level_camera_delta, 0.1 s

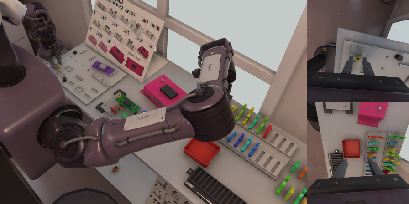R 204 834 629, 0 100 0, 59 0 81, 60. L -464 1001 1053, 0 100 0, 58 0 81, 27. Base. Camera 1038, 0 77 63, 100 0 0

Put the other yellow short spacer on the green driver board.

R500500500 L500508500 B500500500
